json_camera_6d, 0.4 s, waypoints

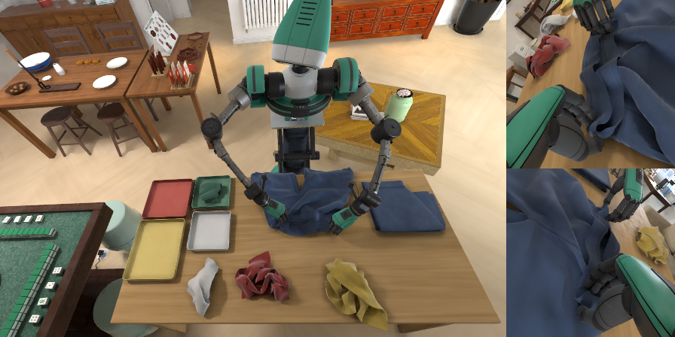R 121 228 1188, 10 61 79, 93 22 -29, 28, tips 15 25 124, 21 69 126, 4 67 126, -12 68 122, -28 69 109. L 384 261 1126, 10 61 79, 94 -32 13, 26, tips 15 -25 125, 21 -67 126, 4 -66 126, -12 -68 121, -27 -71 109. Base. Camera 1108, -9 -61 -79
{"right": {"position": [0.121, 0.228, 1.188], "rotation": [0.349, -0.760, 0.549, 0.932, 0.221, -0.287], "gripper": 0.028, "thumb": [0.015, 0.025, 0.124], "index": [0.021, 0.069, 0.126], "middle": [0.004, 0.067, 0.126], "ring": [-0.012, 0.068, 0.122], "little": [-0.028, 0.069, 0.109]}, "left": {"position": [0.384, 0.261, 1.126], "rotation": [-0.336, -0.726, 0.600, 0.937, -0.323, 0.134], "gripper": 0.026, "thumb": [0.015, -0.025, 0.125], "index": [0.021, -0.067, 0.126], "middle": [0.004, -0.066, 0.126], "ring": [-0.012, -0.068, 0.121], "little": [-0.027, -0.071, 0.109]}, "base": [0.000, 0.000, 0.000]}

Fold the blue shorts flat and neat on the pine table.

{"right": {"position": [0.123, 0.228, 1.187], "rotation": [0.349, -0.760, 0.548, 0.932, 0.222, -0.287], "gripper": 0.013, "thumb": [0.015, 0.032, 0.125], "index": [0.021, 0.059, 0.126], "middle": [0.004, 0.058, 0.126], "ring": [-0.012, 0.060, 0.122], "little": [-0.027, 0.061, 0.109]}, "left": {"position": [0.383, 0.262, 1.126], "rotation": [-0.337, -0.726, 0.600, 0.937, -0.324, 0.134], "gripper": 0.009, "thumb": [0.015, -0.033, 0.125], "index": [0.021, -0.058, 0.126], "middle": [0.004, -0.055, 0.126], "ring": [-0.012, -0.061, 0.121], "little": [-0.028, -0.063, 0.109]}, "base": [0.000, 0.000, 0.000]}
